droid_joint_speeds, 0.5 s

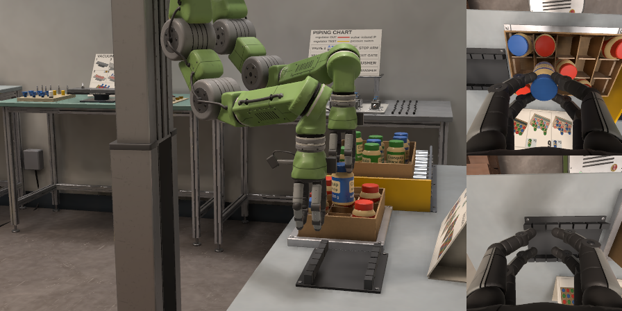R joints 41 -14 40 75 136 125 11, 363 -441 62, 0 -1 -100, 9 100 0, 24, tips 19 -20 146, 18 20 146, -18 20 146, -18 -20 147. L joints -44 8 35 61 132 131 80, 422 -129 115, 0 0 -100, 10 99 0, 21, tips 20 17 146, 18 -19 146, -18 -20 145, -18 19 146. Torso joints 847. Base. Camera 454 -1881 474, -17 97 -19, 99 17 -1

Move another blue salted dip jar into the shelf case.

[0.00, 0.00, 0.00, 0.00, 0.00, 0.00, 0.00, 0.81, 0.000, 0.000, 0.000, 0.000, 0.000, 0.000, 0.000, 0.000, 0.000, 0.000, 0.000, 0.000, 0.02, 0.07, -0.17, -0.06, 0.15, -0.18, 0.10, 0.95, 0.000, 0.000, 0.000, 0.002, 0.001, 0.000, 0.002, -0.001, 0.000, 0.002, 0.000, 0.000, 0.000, 0.000, 0.000, 0.000]
